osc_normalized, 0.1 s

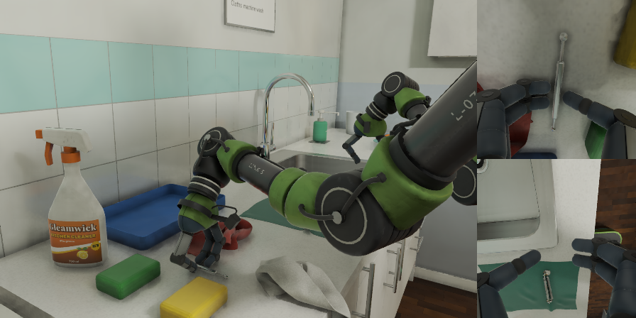R 456 -516 102, -1 0 -100, -100 -2 1, 39, tips 0 -29 130, 12 27 131, -12 27 131. L 610 83 -1, 0 4 -100, 0 100 4, 15, tips 0 16 128, 12 -16 129, -12 -15 130. Base. Camera 184 599 381, 53 -81 -24, -84 -55 1

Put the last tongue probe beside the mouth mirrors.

[0.000, 0.000, 0.000, 0.000, 0.000, 0.000, 0.38, 0.000, 0.000, 0.000, 0.000, 0.000, 0.000, 0.000, 0.000, 0.000, 0.000, 0.000, 0.000, 0.000, 0.000, 0.000, 0.79, 0.000, 0.000, 0.000, 0.000, -0.006, 0.001, 0.000, 0.000, 0.000, 0.000, 0.000, 0.000]
